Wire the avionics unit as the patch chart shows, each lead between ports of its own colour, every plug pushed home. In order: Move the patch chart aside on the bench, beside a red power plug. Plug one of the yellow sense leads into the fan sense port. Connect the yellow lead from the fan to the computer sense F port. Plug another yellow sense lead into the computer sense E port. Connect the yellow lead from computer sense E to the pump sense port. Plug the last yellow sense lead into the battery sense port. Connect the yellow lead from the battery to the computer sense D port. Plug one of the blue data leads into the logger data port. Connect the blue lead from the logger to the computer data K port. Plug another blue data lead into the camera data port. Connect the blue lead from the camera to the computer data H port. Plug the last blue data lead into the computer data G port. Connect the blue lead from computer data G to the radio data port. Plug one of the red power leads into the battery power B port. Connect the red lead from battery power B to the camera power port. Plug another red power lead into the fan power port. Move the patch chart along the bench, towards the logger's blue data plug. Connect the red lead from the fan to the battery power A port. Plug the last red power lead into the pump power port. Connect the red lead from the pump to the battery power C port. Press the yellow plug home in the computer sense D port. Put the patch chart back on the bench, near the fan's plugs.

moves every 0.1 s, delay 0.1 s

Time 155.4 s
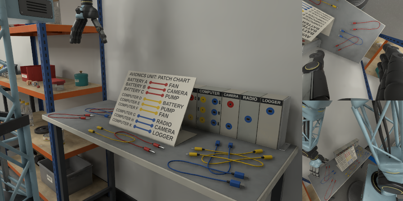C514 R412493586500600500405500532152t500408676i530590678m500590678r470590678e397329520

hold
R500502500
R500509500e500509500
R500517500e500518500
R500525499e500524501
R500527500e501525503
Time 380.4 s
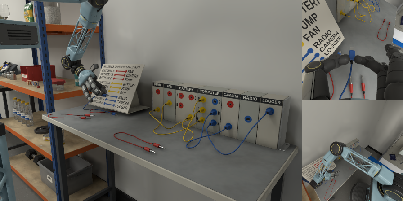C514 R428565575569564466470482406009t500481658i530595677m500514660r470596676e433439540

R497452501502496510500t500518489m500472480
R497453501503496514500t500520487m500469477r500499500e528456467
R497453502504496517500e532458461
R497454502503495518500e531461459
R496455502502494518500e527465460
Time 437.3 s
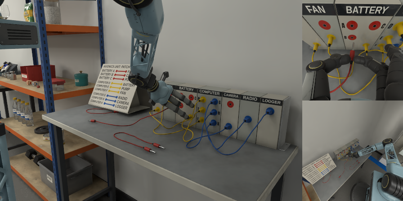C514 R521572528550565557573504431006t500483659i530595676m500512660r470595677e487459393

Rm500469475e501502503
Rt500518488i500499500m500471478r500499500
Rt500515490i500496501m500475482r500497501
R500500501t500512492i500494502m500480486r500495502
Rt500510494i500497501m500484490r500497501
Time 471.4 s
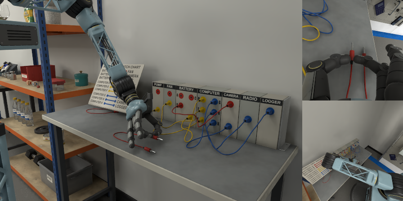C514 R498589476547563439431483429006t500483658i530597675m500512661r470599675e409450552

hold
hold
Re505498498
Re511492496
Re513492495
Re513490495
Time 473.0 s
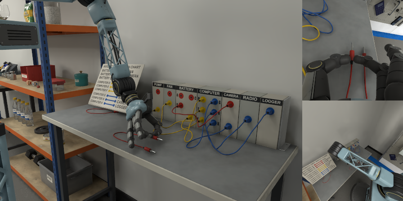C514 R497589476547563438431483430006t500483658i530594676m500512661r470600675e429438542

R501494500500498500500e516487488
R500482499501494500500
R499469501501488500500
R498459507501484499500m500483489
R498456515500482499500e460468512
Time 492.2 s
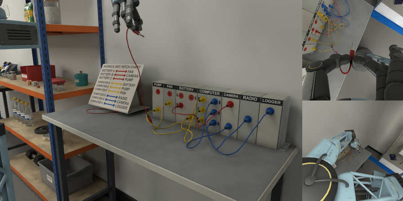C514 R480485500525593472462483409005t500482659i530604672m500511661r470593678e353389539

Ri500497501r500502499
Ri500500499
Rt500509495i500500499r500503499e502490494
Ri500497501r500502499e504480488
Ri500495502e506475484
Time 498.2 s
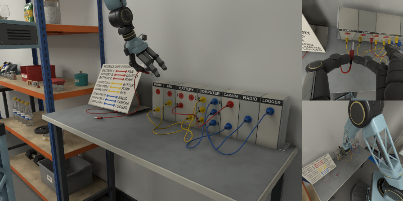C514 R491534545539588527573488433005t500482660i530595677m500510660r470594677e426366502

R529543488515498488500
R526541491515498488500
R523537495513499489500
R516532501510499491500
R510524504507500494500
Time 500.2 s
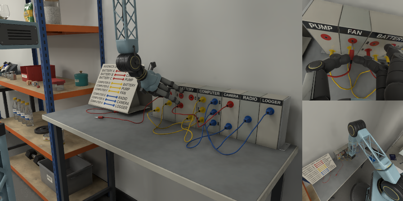C514 R511562543556564553575489435005t500482660i530593677m500511661r470593677e458402505

R504500504e497501504
R503499504e497500504
hold
hold
R500500500
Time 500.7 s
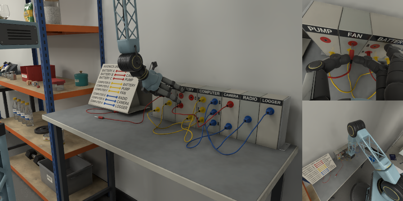C514 R512562545556564553575489435005t500482659i530593677m500511661r470593677e457403506

hold
R500500500502500498500
R500500500507500494500
R500500500511499490500
R501500501513499488500t500513491i500501500m500481487r500501500
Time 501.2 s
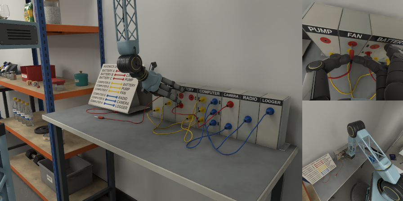C514 R512562545558560556575489434005t500482659i530593677m500511661r470593677e458405506

R501499502513500488500t500515490m500478485
R502500503514500488500t500517488m500475482
R503500504514499488500t500519487m500472479
R505501504514499487500t500521485m500470476
R506500506512500489500m500468475
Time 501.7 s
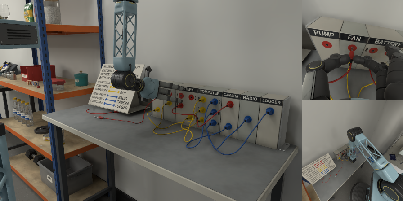C514 R513561546566534566573489433005t500482659i530594677m500511661r470594677e465422507

R506501507507500493500
R508499508
R510499511
R511499512
R511500512
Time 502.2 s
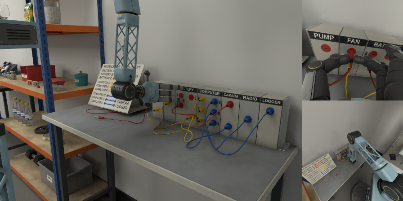C514 R515561548569520570572488432006t500482659i530594677m500511661r470594677e468431507

R509499510
hold
hold
R504499505e497501504
R501499501t500517490m500475483
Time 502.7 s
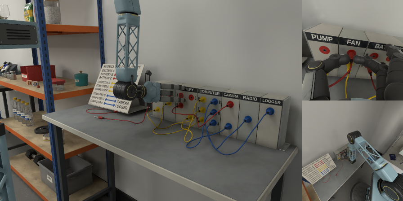C514 R516561549569521570572489432006t500482658i530594677m500511660r470594677e468431507

R500499501t500506497m500490495
Rt500500499m500499500
R500499502501500500500t500499500m500501500
Rt500499500
Rt500498500m500501500
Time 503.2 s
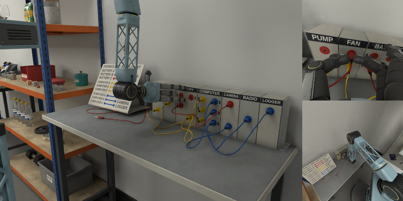C514 R516561549569520570572489432006t500481658i530594677m500511661r470594677e467431508

R500501500t500496500m500503500
Rt500493500i500507497m500510500r500510495
Rt500495499i500514492m500510499r500517491
Rt500498500i500519489m500506500r500517490
Rt500501500i500517489m500502500r500516489
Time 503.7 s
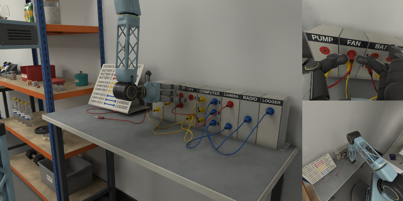C514 R516561549569520570572489432022t500475658i530604672m500520660r470607670e467431508

Ri500515489r500513490
R499499499499500501500i500511491r500511492
R496493495494501505500
R491487491489502510500r500503497
R488483488487502512500
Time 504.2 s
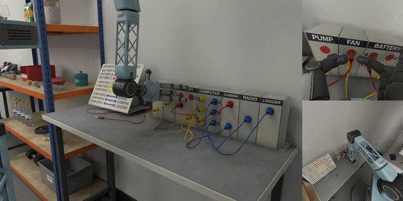C514 R515560548568526568572489432021t500477658i530623658m500521660r470624658e467428507

R487483486486502513500r500503498
R489483486485502514500r500505496
R489483487486502513500r500503497
R492489492491501509500
hold
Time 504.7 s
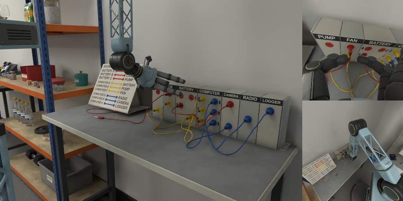C514 R508552541562555557572489432021t500477658i530624657m500521660r470624658e458400504

Rr500503497
R501500500499500500500
hold
hold
R496490508498506503500t500498500m500502500
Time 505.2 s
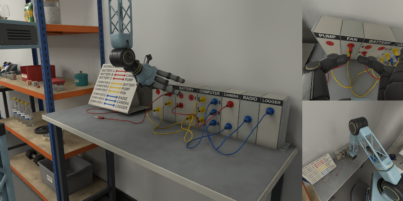C514 R508552541561557555572489432021t500477658i530624657m500521660r470622659e456397503

R490480517496512506500t500495500m500505500
R481477527495516508500t500493500m500507500
R477483531495517508500e446473528
R478487533496517509500e444479530
R479488533496516509500e444483529
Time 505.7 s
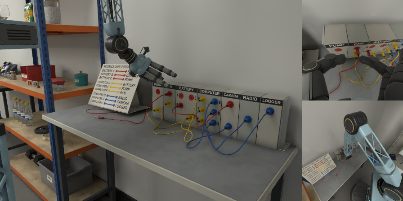C514 R501544551564567538557492418034t500471658i530624657m500528660r470622659e440385510

R479488530496515508500e448487527
R481490527497513507500e450492526
R484492524498512507500e450497526
R488494519498509505500
R491495513499506503500
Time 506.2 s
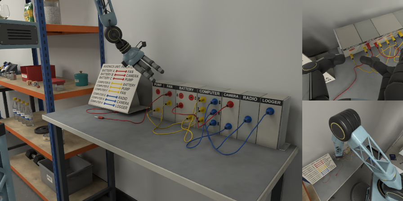C514 R493540563561576521538495408036t500470658i530624657m500529660r470622659e416379523

R494497508499504502500
R496497507499504502500
R495497508499504502500e477504511
R493498508499504502500e478504510
R495500504498504503500
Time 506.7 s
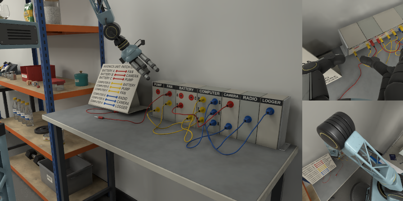C514 R489538569559579514530495405036t500470658i530624657m500529660r470622659e402380529

R496500503499504503500
R494497510500504502500e461514518
R494496513501504501500e486504505
R494495515501505502500e517491489
R494494512500506503500e535484480
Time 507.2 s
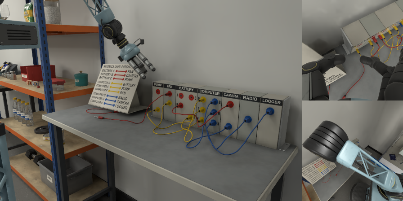C514 R486537574557582511523496403036t500470658i530624657m500529660r470622659e389385536

R495495508500505504500
R492496510500505504500
R491497511500505504500
R489494517500508505500
R485492525501512508500
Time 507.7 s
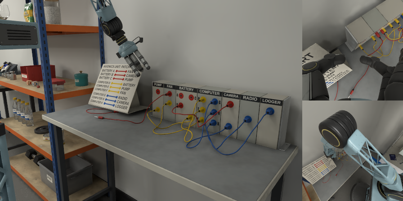C514 R482535579553585505514497401036t500470658i530624657m500529660r470622659e403379527

R479489533502515510500
R477489535502517510500
R477489535502517510500
R477489535503516511500
R477490535504516511500
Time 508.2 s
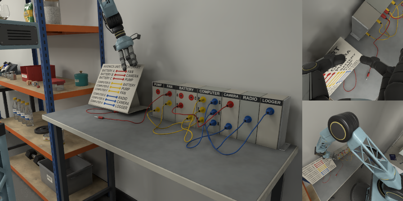C514 R471529596538592495486501401036t500470658i530624657m500529660r470622659e415381524

R477491535505516510500e520514501
R477490536506516509500e525516499
R478490535506516509500e527518498
R478491535506516509500e520518500
R477492535507516508500e517519502
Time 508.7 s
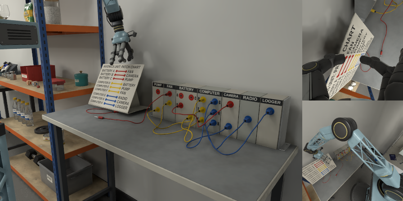C514 R459524614521598495457504410036t500470658i530624657m500529660r470622659e425388524

R477493536508516508500e516519502
R477494535508516507500e514519503
R482500528508515506500
R487509520507512505500e507513503
R492511511505508504500e507510501
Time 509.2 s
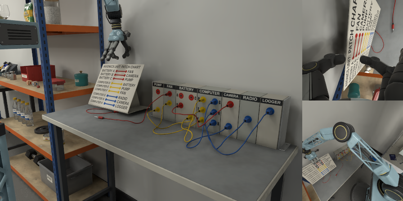C514 R448522631509600503433508426036t500470658i530624657m500529660r470622659e431398526

Re506505499
hold
hold
R500502500t500501500m500499500
R501513501
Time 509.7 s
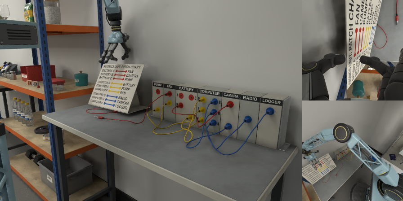C514 R446524633506600506429509430036t500470658i530624657m500529660r470622659e433400526

R502523502500499500500
R502527502
R502523502
R501518501501499500500
R501514501
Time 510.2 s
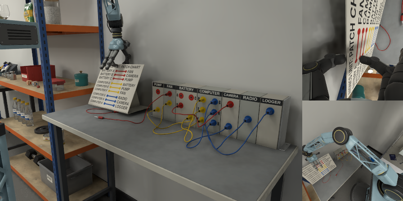C514 R447535633506600506430508429034t500471658i530624657m500528660r470622659e435407529

R501509501t500499500
hold
hold
R501499501499500500500t500501500m500498500r500502498
Rt500504500m500495500
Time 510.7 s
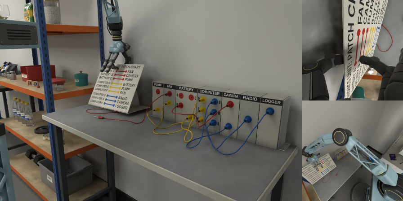C514 R447538634506600507431509429033t500471658i530624657m500528660r470622659e435409530

Rt500504500m500495500
R500500500t500504500m500495500
Rt500503500m500495500
Rt500503500m500495500
Rt500503500m500495500
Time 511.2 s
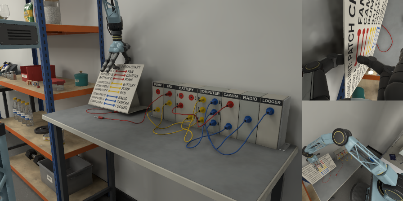C514 R447538634506600506431509428021t500476658i530624657m500520660r470621660e435409530

Rt500504500m500495500
Rt500504500m500495500
Rt500504500m500495500
Rt500504499m500495500
Rt500500499m500499499
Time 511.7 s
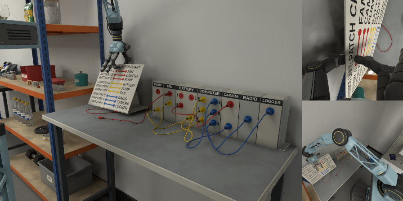C514 R447538634506600506431509428010t500480659i530624657m500513661r470621660e435409530

Rt500501498i500499501m500497498r500502498
Rt500503497i500493506m500494496r500499501
R499499499t500505497m500492496r500495504
R493494492i500492506r500492506
R486489485t500505498i500492506r500492506
R481486480i500492506r500492506
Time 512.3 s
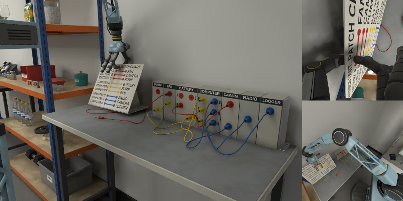C514 R446537633506600506431509428008t500480658i530617663m500512659r470616664e435408530

R480487479t500505498i500492505r500492505
R481489480t500505498i500492505m500494498r500495503
R481491479t500505498i500492505
R480492479i500492505m500494498r500496502
R480493479t500505498i500493504r500495503
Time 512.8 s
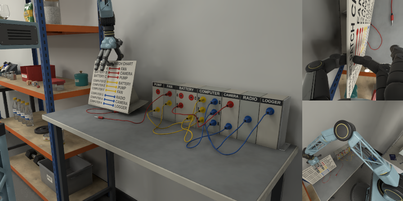C514 R436532622507600507431509429003t500483658i530605671m500509659r470606671e432394524

R479495479t500505498i500496502m500493497r500495503
R479496478r500496502e489480492
R479497478t500505498i500498500r500498501
R479499478m500493497r500498500
R479500479i500497501r500498501
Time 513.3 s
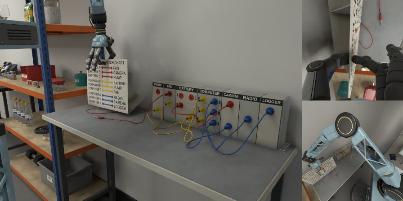C514 R425529611507600507431509429000t500485657i530598675m500508659r470600675e427384519

R481501480
R487501487t500504498m500493496r500496501
Rt500505498r500498501
Rr500498501
hold
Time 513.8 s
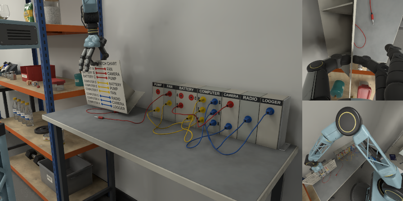C514 R418529604507600507431509428000t500486657i530595676m500507660r470596676e423378517

R500499500t500506497i500502499m500490494r500501499
R499496499t500512493i500506497m500480487r500505497
R499492498t500518488i500505498m500471477
R499486498t500519487i500501500m500470476r500501500
R499484499t500520487i500497501r500497501
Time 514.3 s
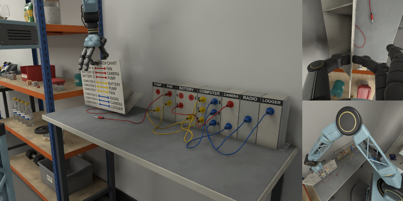C514 R418528603506600506431509428000t500486657i530599674m500507660r470599674e423378517

R500489500i500496502r500496502
Ri500497501m500470475
Rm500469475r500498501
hold
R498497499
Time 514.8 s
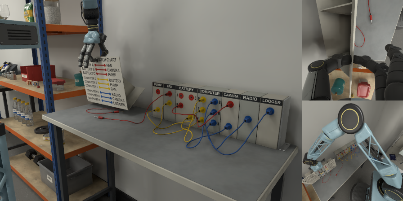C514 R418524603506600506431508428000t500487657i530595676m500507660r470596676e423376515

R492489496500500500500
R486479492
R481471484499500501500
R479468477498500502500
R483465473498500502500
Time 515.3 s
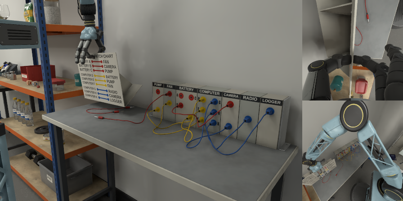C514 R412517600505600505431507428000t500487657i530595676m500507660r470595676e421370511

R487464470498499502500
R491467465498499502500
R494473461497500502500
R499482456497500502500
R502491452497500503500
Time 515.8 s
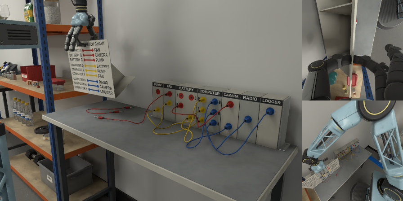C514 R406501584502600502431503428000t500487657i530595676m500507660r470595676e417356495

R506497450497500503500
R509499451497500503500e498485471
R512500452496500502500
R513500452496500502500
R515500452497500503500t500518488i500499500m500469474
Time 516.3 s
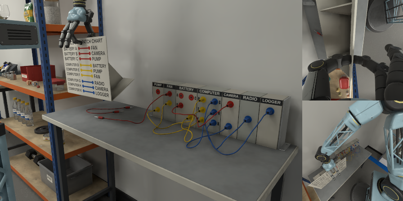C514 R409499559498600498431497427000t500487657i530595676m500507660r470595676e416347479

R517499452497500503500
R519499453497500502500
R520500455497500502500
R521504456497500502500
R522508457497500503500
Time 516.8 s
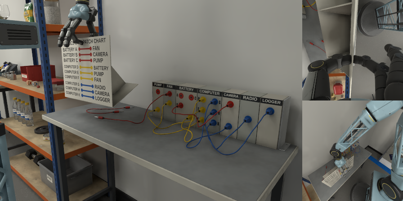C514 R417499535493600493432491428000t500487657i530594676m500507660r470595676e416342463

R523511458497500502500
R524512459497500502500
R524513459497500502500
R525513460497500502500
R527513460497499502500
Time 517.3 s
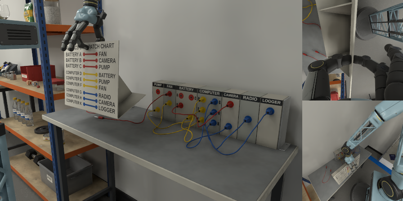C514 R429504513489599489432484428000t500487657i530594676m500507660r470595676e421342454

R528511461497499501500
R528510461497500501500
R528510462497500502500
R530511462497500502500
R531510463497500501500
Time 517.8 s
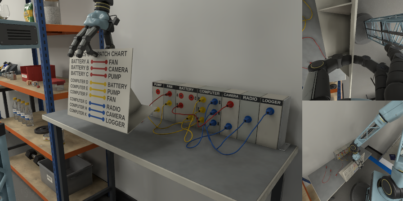C514 R443511492485598485434478428000t500487657i530594676m500507660r470595676e430345446

R531509463497500501500
R532508464497500501500
R533509465497500502500
R534508465
R535508466497500501500
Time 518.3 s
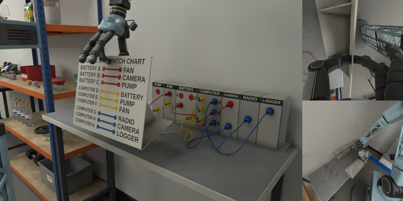C514 R459516473481596480435473429000t500487657i530594676m500507660r470595676e439350437

R535506466497499501500
R536506468497499502500t500518489m500469473
R537506468497500502500
R538506469497500501500
R538505470497500501500
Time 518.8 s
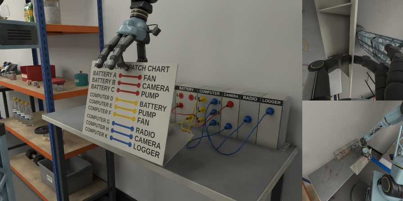C514 R477520455477594477436467430000t500487657i530594676m500507660r470595676e448357428

R539504471497500501500
R540504472497500502500
R541504473
R541503474497499501500
R542501475497499501500
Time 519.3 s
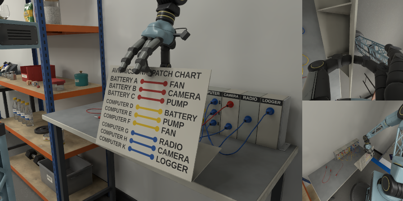C514 R498523440474593473438462431000t500487657i530594676m500507660r470595676e457366421

R543500476497500502500
R544499477497500502500
R545499479497500501500
R545497482497499501500
R546496485497499501500
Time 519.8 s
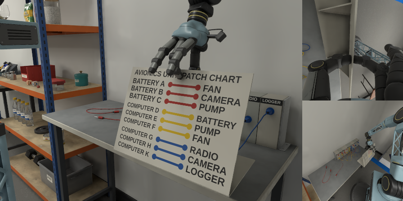C514 R520524427470590469439457433000t500487657i530594676m500507660r470595676e466377417

R547496488497500501500
R547499491497500501500
R545510496498500501500
R541522500498499501500
R532529502498499501500
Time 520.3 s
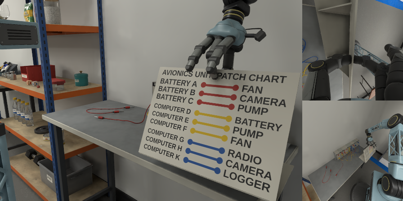C514 R544524421468588466441453435000t500487657i530594676m500507660r470595676e477393418

R524529504
R516527504498500500500
R511525503
R506516503
hold
